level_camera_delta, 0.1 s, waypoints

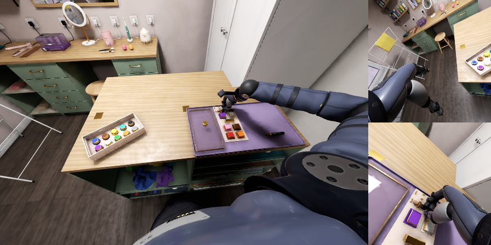R 234 505 498, 1 100 -7, -8 7 99, 7, tips 16 37 124, 24 58 126, 6 59 125, -10 43 56, -22 42 51. L -514 223 73, 0 100 0, 60 0 -80, 96, tips 15 12 123, 21 -106 124, 4 -106 125, -13 -107 122, -28 -104 102. Camera 532, 0 78 62, 100 0 0

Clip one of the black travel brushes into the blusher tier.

R498504498508500501493t503516494i498491497m500493497r500500500l500500500 L500500500499501500500
